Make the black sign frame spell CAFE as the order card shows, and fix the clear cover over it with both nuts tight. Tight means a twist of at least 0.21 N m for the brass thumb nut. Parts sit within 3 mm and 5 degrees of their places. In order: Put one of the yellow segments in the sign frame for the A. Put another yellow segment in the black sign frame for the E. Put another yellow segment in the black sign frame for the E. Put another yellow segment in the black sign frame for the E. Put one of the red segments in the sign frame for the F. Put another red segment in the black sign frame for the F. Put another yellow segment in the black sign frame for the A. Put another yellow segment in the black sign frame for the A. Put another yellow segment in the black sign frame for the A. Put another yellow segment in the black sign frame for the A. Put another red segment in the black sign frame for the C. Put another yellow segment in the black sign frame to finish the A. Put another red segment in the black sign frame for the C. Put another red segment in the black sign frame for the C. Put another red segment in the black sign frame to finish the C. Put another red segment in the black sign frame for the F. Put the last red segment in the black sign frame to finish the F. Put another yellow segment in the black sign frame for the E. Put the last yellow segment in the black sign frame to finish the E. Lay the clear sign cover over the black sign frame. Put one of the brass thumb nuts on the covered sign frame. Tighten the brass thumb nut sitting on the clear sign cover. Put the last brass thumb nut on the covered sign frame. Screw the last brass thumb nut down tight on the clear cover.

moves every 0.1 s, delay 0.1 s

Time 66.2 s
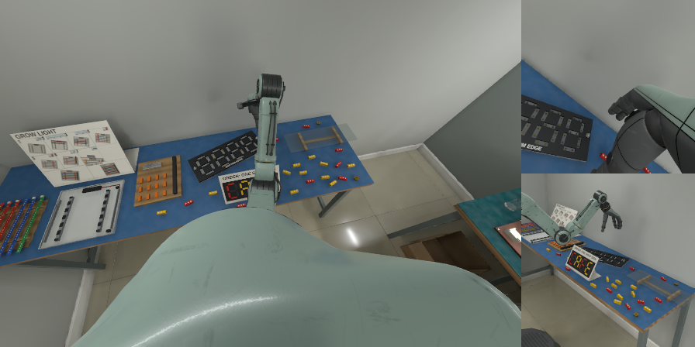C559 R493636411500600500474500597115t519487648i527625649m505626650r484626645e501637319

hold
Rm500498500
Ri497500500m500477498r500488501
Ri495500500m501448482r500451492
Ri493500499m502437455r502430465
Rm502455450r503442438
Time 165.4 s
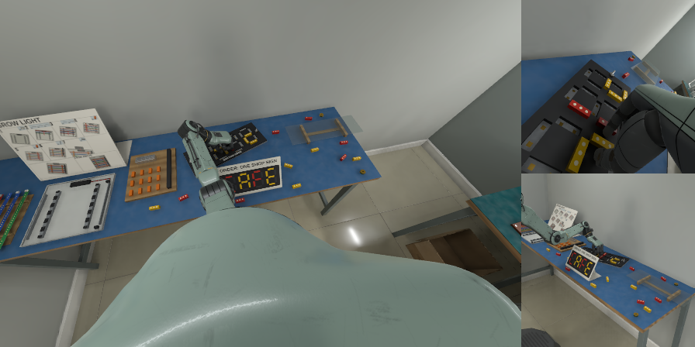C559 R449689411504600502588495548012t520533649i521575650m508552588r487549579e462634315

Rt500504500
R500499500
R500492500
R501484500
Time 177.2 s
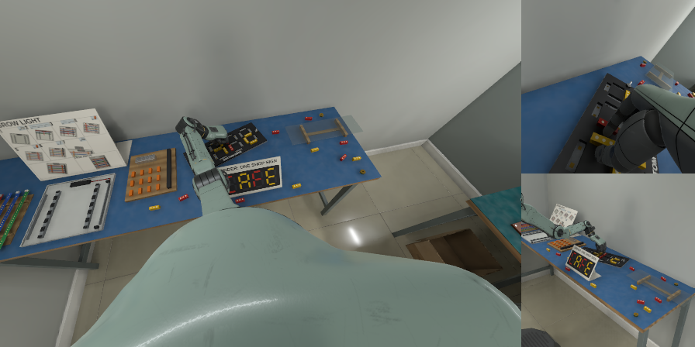C559 R440689424497599514587496550008t520537649i521575651m508553587r487548579e458626321

R500493500m500500502
R500491499
R500490499m500499502
R499492497
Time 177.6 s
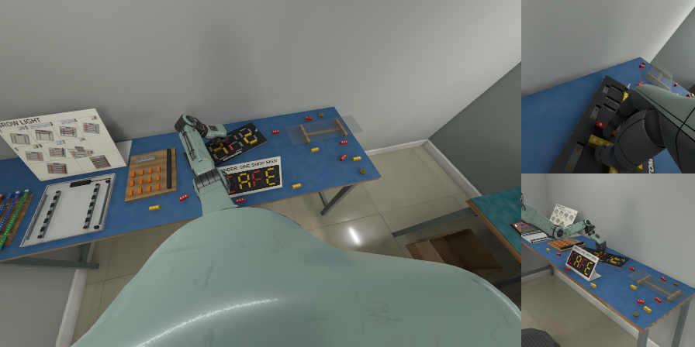C559 R440685424496599514587496550008t520537649i521575651m508553589r487548579e458626321

R497495494
R496498491500500499500
R496499491
R496501491
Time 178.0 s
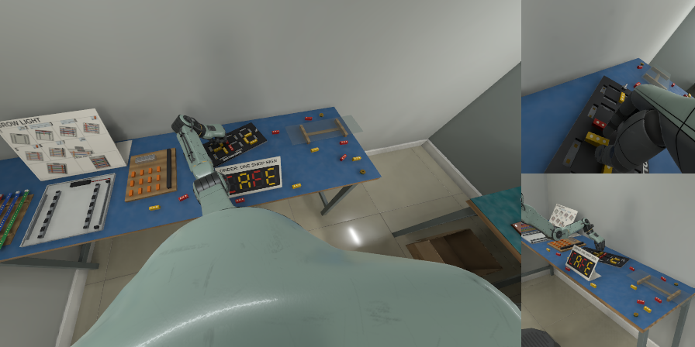C559 R439684420497599514587495550008t520537649i521575650m508552590r487548579e458629318

R496502493
R497502496
R499503498
R500503499
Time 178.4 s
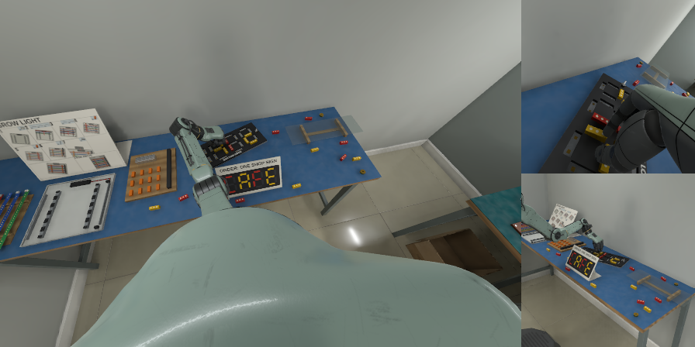C559 R438685418497599514587495550008t520537649i521575650m508552590r487548579e458630316

hold
hold
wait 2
R500501500
R500502500
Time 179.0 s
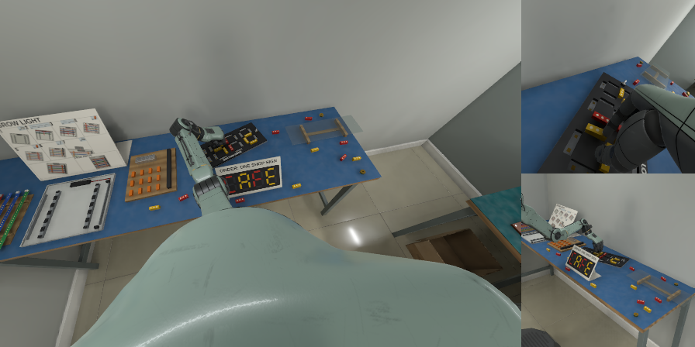C559 R438685418497599514587496550008t520537649i521575651m508552590r487548579e458630316

R500502500
R500502500
R500502500
R500502500
